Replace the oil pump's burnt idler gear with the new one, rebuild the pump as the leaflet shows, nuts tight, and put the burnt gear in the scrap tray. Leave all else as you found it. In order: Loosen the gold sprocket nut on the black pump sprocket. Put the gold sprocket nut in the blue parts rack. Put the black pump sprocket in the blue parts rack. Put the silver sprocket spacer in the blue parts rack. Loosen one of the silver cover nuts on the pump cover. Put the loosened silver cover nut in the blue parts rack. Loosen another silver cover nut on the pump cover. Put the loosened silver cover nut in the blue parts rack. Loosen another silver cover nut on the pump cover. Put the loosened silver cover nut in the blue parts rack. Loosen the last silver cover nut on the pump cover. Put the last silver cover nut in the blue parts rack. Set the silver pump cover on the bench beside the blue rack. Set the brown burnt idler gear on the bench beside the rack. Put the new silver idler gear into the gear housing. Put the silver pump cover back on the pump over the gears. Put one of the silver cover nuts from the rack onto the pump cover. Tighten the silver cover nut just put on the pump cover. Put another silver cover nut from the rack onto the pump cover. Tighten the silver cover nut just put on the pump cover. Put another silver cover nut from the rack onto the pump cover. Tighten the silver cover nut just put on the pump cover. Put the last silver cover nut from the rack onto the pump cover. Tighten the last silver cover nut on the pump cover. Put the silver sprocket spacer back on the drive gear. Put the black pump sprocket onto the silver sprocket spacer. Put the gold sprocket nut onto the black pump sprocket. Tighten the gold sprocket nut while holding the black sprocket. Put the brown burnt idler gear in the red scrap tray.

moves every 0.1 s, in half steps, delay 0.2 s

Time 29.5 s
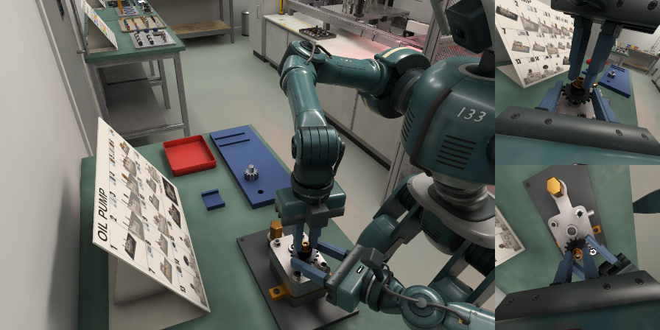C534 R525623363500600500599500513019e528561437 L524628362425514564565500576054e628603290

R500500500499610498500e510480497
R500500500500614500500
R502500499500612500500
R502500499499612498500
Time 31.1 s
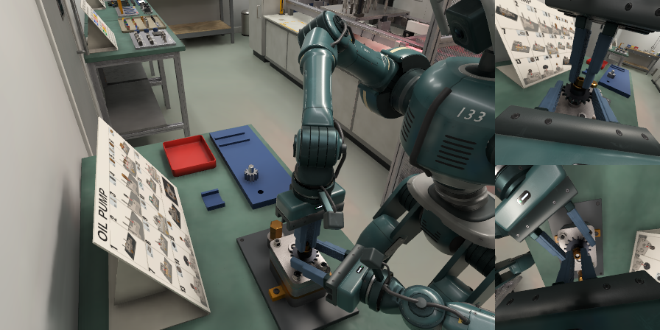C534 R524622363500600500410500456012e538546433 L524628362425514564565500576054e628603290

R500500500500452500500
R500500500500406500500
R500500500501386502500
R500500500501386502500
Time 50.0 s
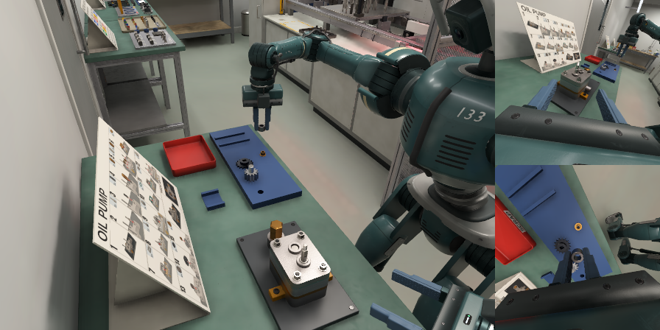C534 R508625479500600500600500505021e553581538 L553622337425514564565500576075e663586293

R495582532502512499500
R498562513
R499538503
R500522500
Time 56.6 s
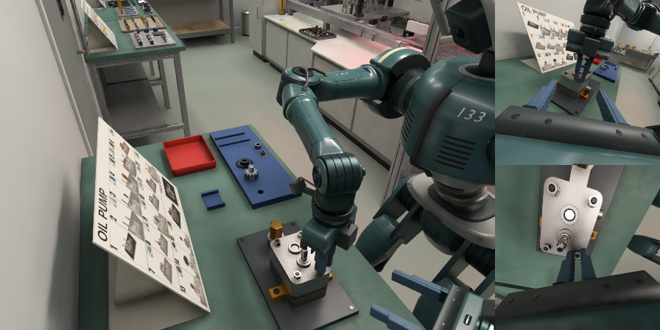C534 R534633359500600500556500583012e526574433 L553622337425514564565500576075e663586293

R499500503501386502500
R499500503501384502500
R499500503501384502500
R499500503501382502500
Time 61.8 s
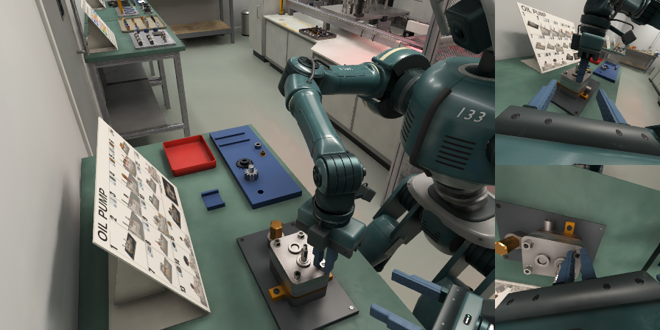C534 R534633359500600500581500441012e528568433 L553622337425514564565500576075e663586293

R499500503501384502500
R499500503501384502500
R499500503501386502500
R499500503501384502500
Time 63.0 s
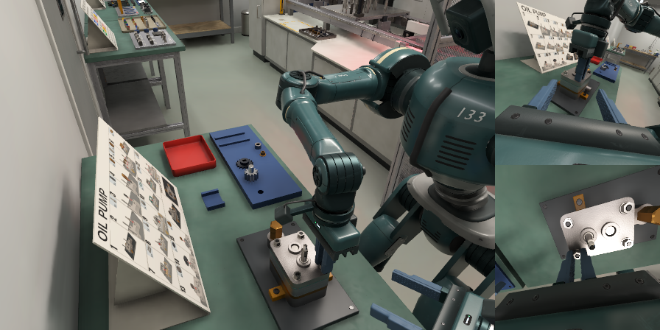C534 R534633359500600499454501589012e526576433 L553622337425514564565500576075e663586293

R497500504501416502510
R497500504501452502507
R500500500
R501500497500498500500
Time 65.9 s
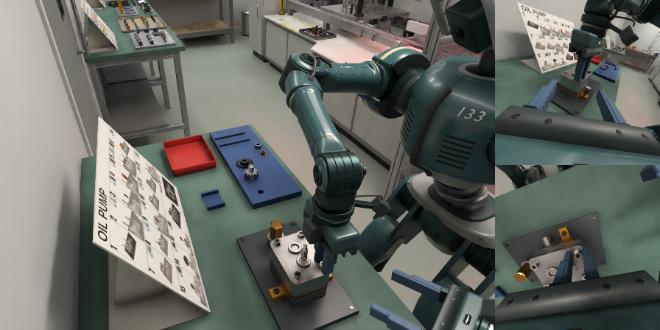C534 R534633359500600500510500400019e528566432 L553622337425514564565500576075e663586292

R502500499500610500500
R502500499502604499500
R500500500500570500500
R500498500500532500487
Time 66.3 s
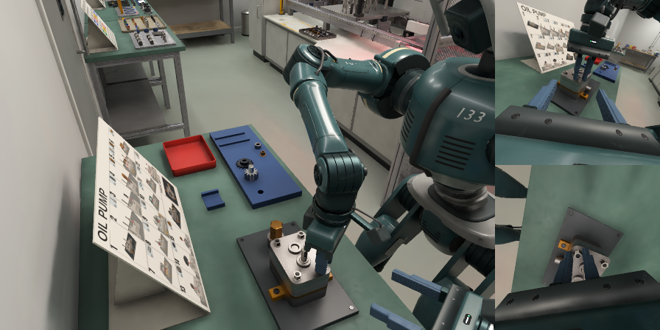C534 R534633359500600500439500421019e530562432 L553622337425514564565500576075e663586293

hold
hold
R500502500500500500500
R500502500500492500500
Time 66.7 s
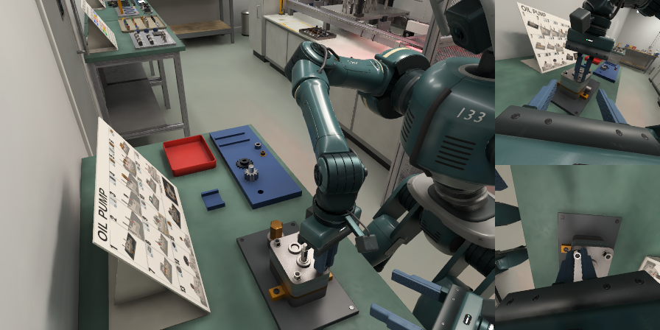C534 R533633359500600500422500437013e531560431 L553622337425514564565500576075e663586293

R500502500500450500500
R501500502500406500500
R501500502500388500500
R498500501500384500500
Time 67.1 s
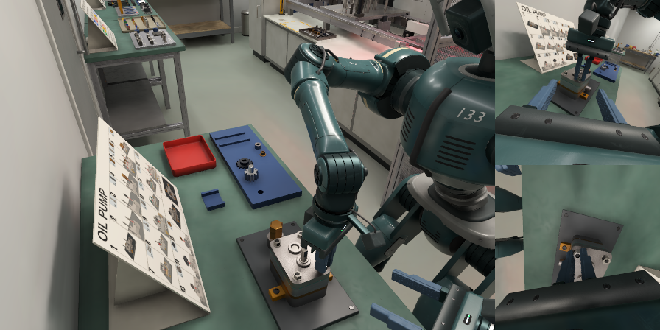C534 R533633359500600500441500419012e531561431 L553622337425514564565500576075e663586293

R498500501501384502500
R498500501499384503500
R498500501498386501500
R498500501500386500500
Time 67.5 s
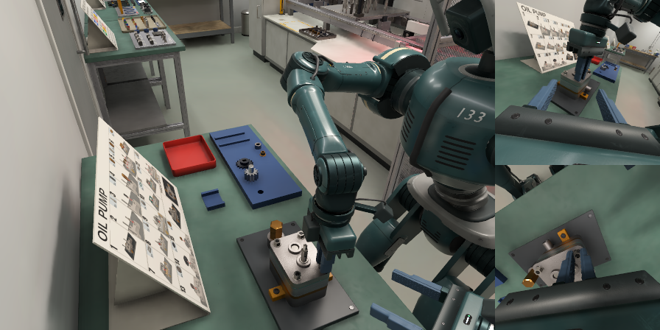C534 R534633359500600500527500404012e529566432 L553622337425514564565500576075e663586293

R498500501501384502500
R498500501499384503500
R498500501498386501500
R498500501500384500500
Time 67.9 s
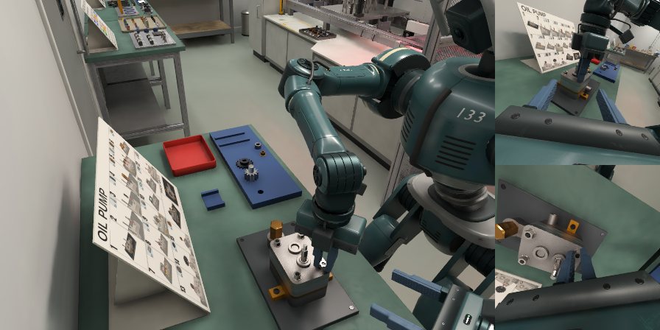C534 R534632359500600500595500470012e527570433 L553622337425514564565500576075e663586293

R498500501501384502500
R498500501499384503500
R498502501499384503500
R499502503501384502500
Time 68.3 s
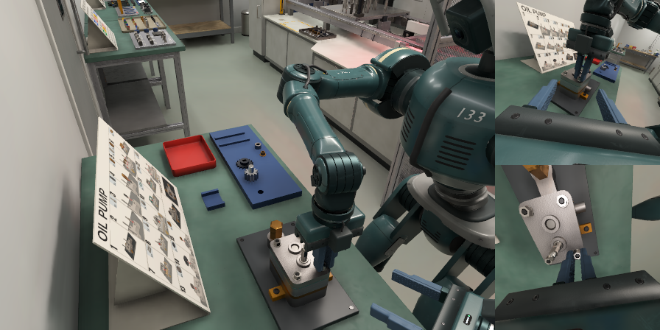C534 R534632359500600500589500546012e527572433 L553622337425514564565500576075e663586293

R499502503501384502500
R499502503501384502500
R499502503501384502500
R499502503501384502500
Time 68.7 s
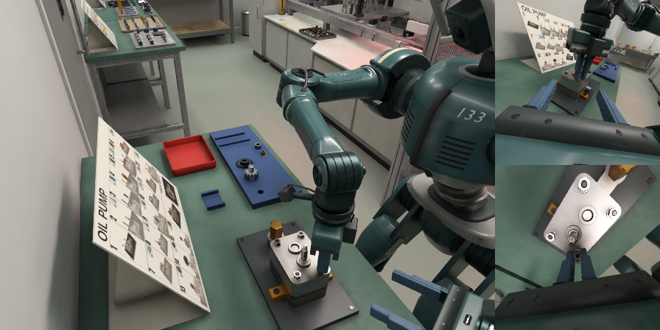C534 R534632359500600500520500598012e526575433 L553622337425514564565500576075e663586293

R499502503501384502500
R499502503501386502500
R499502503501398502500
R499502503500416500510
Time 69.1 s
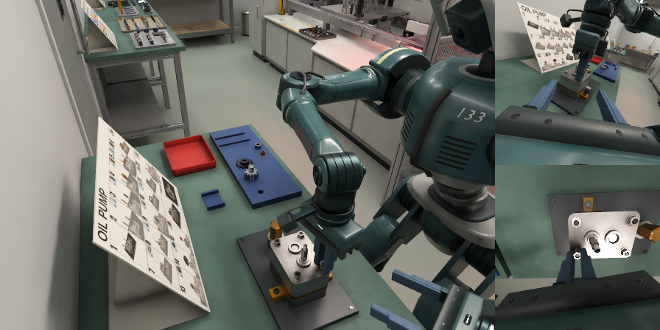C534 R534632359500600500428500570012e526577433 L553622337425514564565500576075e663586293

R499502503500450500507
hold
hold
hold
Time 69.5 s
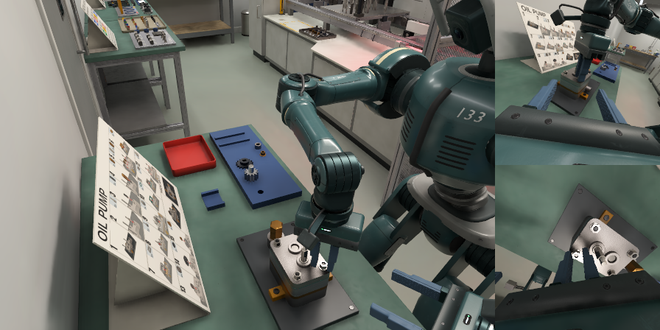C534 R533633359500600500407500536019e526578433 L553622337425514564565500576075e663586293

hold
hold
R500500500500548500500
R500500500500596500500
R500500500502610499500
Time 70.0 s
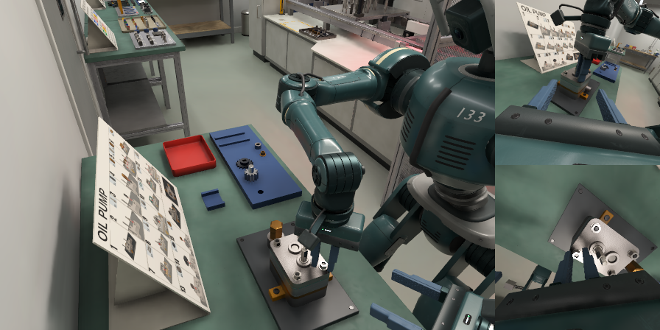C534 R534633359500600500407500536019e526578433 L553622337425514564565500576075e663586293

R500500500501612497500e502486499
R500500500499612498500
R500498500500612500500
R500500500500612500500
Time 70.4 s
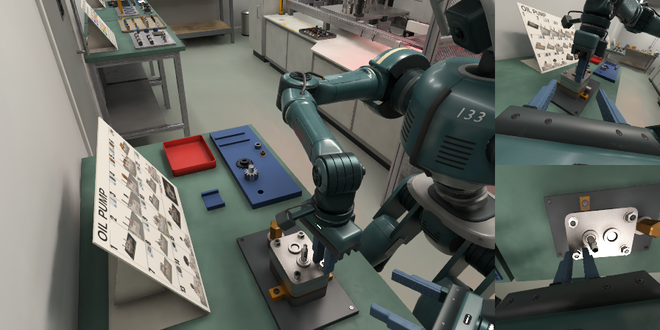C534 R534633359500600500460500592019e526576433 L553622337425514564565500576075e663586293

R500500500499612498500
R500500500499612498500
R500500500502612499500
R500500500502612499500
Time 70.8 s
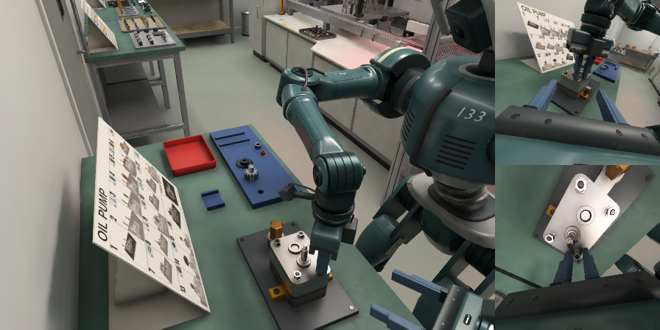C534 R533633359500600500544500590019e526574433 L553622337425514564565500576075e663586292

R500500500499612498500
R500500500499612498500e503484501
R500500500500612500500
R502498499500612500500
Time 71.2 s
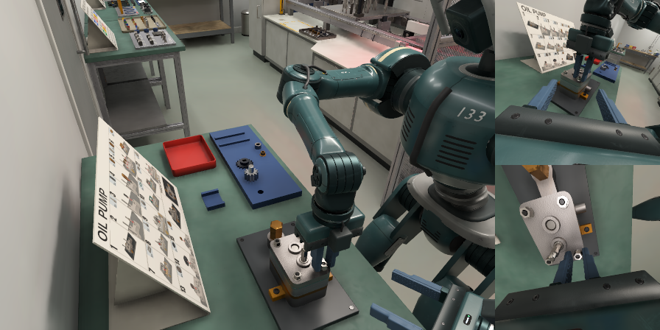C534 R533633359500600500597500525019e526572433 L553622337425514564565500576075e663586292

R502500499499612498500
R500500500501612497500
R500500500502612499500
R500500500500612500500
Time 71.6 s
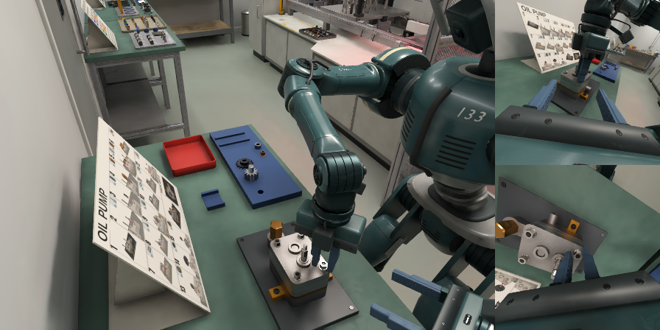C534 R534633359500600500582500443019e527569433 L553622337425514564565500576075e663586292

R500498500500612500500e507478501
R500500500499612498500
R500500500499612498500
R500500500501612497500
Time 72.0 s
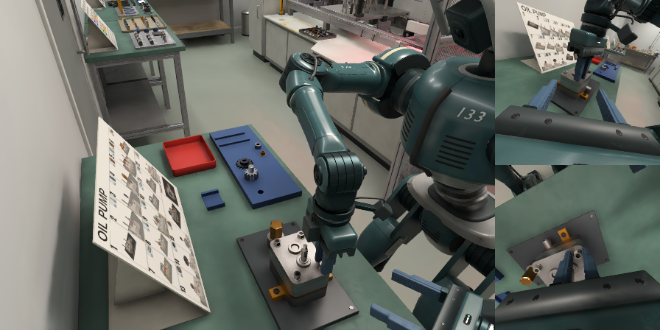C534 R533632359500600500510500400019e529565432 L553622337425514564565500576075e663586292

R502500499502604499500
R502500499500570500500
R500500500500532500487
R498500501500510500500
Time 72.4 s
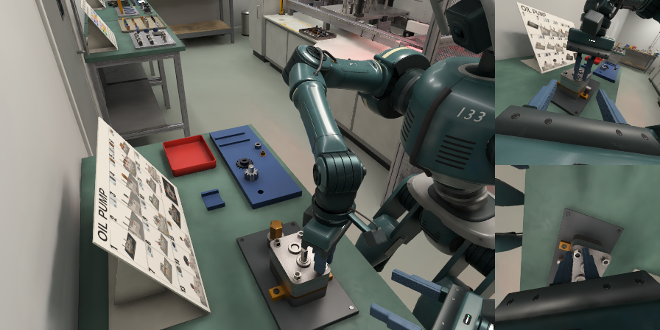C534 R534632359500600500432500426019e530562432 L553622337425514564565500576075e663586292

R500500500500502500500
hold
R500500500500492500500
R500500500500450500500
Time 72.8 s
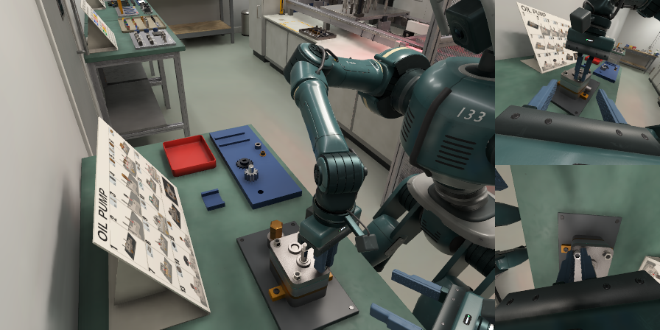C534 R533633359500600500422500437013e531561432 L553622337425514564565500576075e663586292

R500500500500406500500
R500500500500388500500
R500500500501384502500
R500500500499384503500
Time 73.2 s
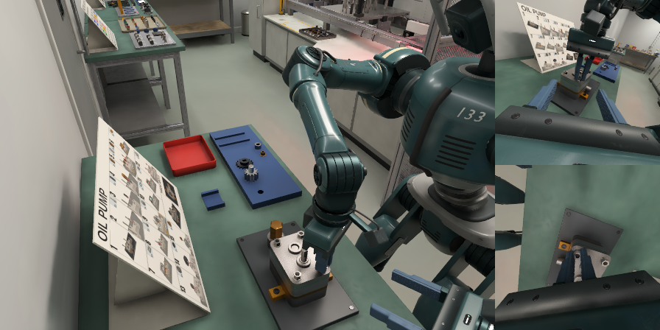C534 R533633359500600500450500413012e530563432 L553622337425514564565500576075e663586293

R498500501498384501500
R498500501500384500500
R498500501501384502500
R498500501498384501500
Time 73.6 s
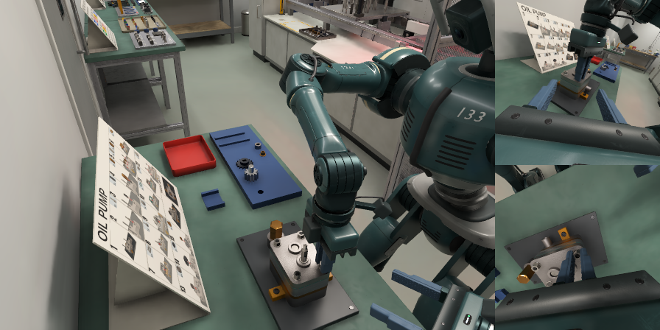C534 R534632359500600500536500407012e528567433 L553622337425514564565500576075e663586293

R499500503498384501500
R499500503499384503500
R499500503501384502500
R499500503501386502500
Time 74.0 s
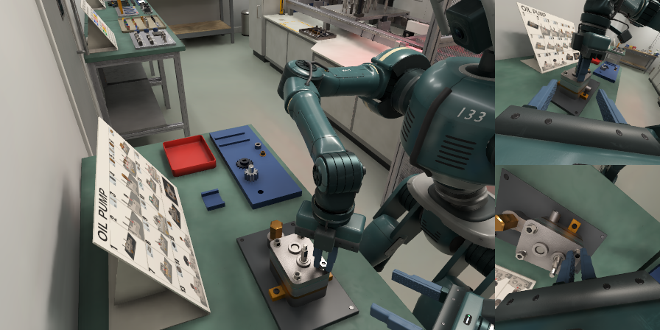C534 R534632359500600500595500470012e527570433 L553622337425514564565500576075e663586293

R499500503501384502500
R499500503501384502500
R499500503501384502500
R499500503501384502500
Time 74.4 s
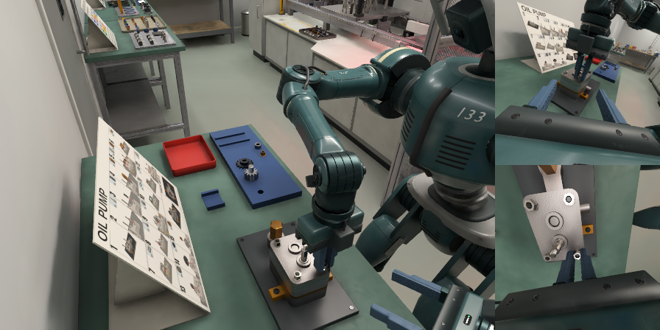C534 R534632359500600500583500556012e526573433 L553622337425514564565500576075e663586293

R499500503501384502500
R499500503499384503500
R499500503499384503500
R499500503501384502500
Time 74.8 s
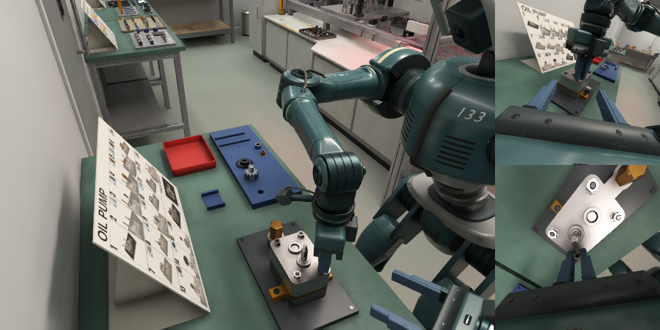C534 R534632359500600500498500600012e526576433 L553622337425514564565500576075e663586293

R499500503501386502500
R499500503501396502500
R497500504501416502510
R497500504501452502507
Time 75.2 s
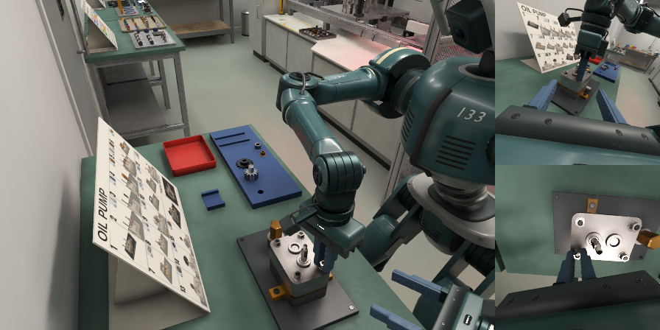C534 R534632359500600499428501570012e526577433 L553622337425514564565500576075e663586293

R497500504501484502500
hold
R502500499
hold
